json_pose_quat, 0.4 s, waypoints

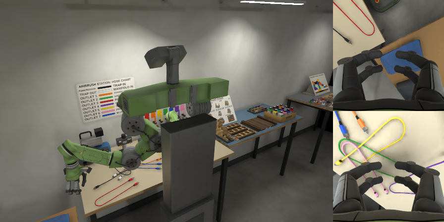R 449 -234 100, -1 1 -100, 83 -55 -1, 25, tips 18 -20 131, 18 21 131, -18 20 131, -18 -21 131. L 183 493 204, -1 1 -100, -88 48 1, 25, tips 19 21 130, 18 -20 131, -18 -20 130, -18 21 131. Base. Camera -759 449 982, 81 -43 -39, -48 -88 -3
{"right": {"position": [0.449, -0.234, 0.100], "rotation": [0.006, -0.882, -0.472, 0.000], "gripper": 0.025, "thumb": [0.018, -0.020, 0.131], "index": [0.018, 0.021, 0.131], "middle": [-0.018, 0.020, 0.131], "ring": [-0.018, -0.021, 0.131]}, "left": {"position": [0.183, 0.493, 0.204], "rotation": [0.001, 0.509, -0.860, -0.005], "gripper": 0.025, "thumb": [0.019, 0.021, 0.130], "index": [0.018, -0.020, 0.131], "middle": [-0.018, -0.020, 0.130], "ring": [-0.018, 0.021, 0.131]}, "base": [0.000, 0.000, 0.000]}

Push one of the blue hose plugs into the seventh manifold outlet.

{"right": {"position": [0.446, -0.227, 0.103], "rotation": [0.002, -0.882, -0.471, 0.000], "index": [0.018, 0.020, 0.130], "middle": [-0.018, 0.021, 0.131]}, "left": {"position": [0.180, 0.501, 0.201], "rotation": [0.001, 0.510, -0.860, -0.001], "gripper": 0.026, "thumb": [0.019, 0.022, 0.130], "middle": [-0.018, -0.020, 0.131], "ring": [-0.018, 0.021, 0.130]}, "base": [-0.045, 0.093, 0.000]}
